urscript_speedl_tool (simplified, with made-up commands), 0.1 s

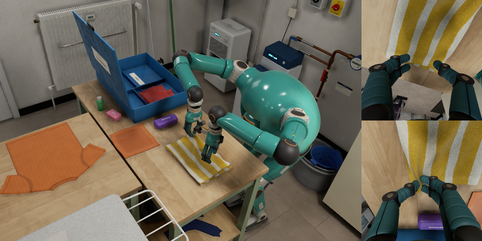R 103 1074 1186, 0 100 1, -81 0 -59, 0, tips 0 -11 146, 12 4 146, -12 4 147. L 179 1035 998, 0 100 0, 56 0 83, 48, tips 0 33 146, 12 -32 147, -12 -32 146. Base. Camera 1925, 3 64 77, 100 -4 0

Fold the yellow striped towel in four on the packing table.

right: speedl(in_tool([-0.001, -0.002, 0.022, 0.00, 0.00, 0.00]), a=5)
right: rq_move(255)
right: set_thumb([0.000, 0.000, 0.000])
right: set_index([0.000, 0.000, 0.000])
right: set_middle([0.000, 0.000, 0.000])
left: speedl(in_tool([0.000, 0.000, 0.000, 0.00, 0.00, 0.00]), a=5)
left: rq_move(159)
left: set_thumb([0.000, 0.000, 0.000])
left: set_index([0.000, 0.000, 0.000])
left: set_middle([0.000, 0.000, 0.000])
set_base([0.000, 0.000, 0.00])
